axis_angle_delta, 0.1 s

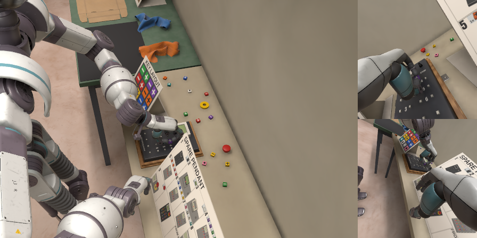R 310 -293 877, 4 5 -100, 58 81 6, 70, tips 21 13 153, 30 103 155, 6 104 155. L 499 -20 841, 19 0 -98, -98 -1 -19, 3, tips 25 -40 134, 27 -72 136, 9 -55 79. Base. Camera 275 -1005 2094, 17 65 -74, 97 -24 1

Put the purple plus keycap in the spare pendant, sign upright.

right thumb: 0.0 0.0 0.0; index: 0.0 0.0 0.0; middle: 0.0 0.0 0.0
left position: 0.0 -0.4 0.0; rotation: 0.00 0.01 1.00 1.0; gripper: 0.0; thumb: 0.2 -1.1 -0.5; index: 0.2 1.0 -0.5; middle: 0.0 0.0 0.0
